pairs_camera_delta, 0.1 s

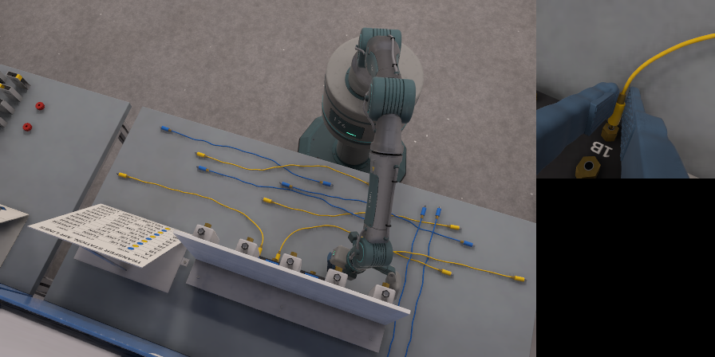R 205 275 1394, -23 37 90, 91 40 7, 10. Base. Camera 1437, -5 -37 -93

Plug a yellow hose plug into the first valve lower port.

position x=-2 y=+7 z=-4 rotation rx=-0.1 ry=+0.0 rz=-0.2 grip=-5 | base forward=+0 left=+0 turn_left=+0.0
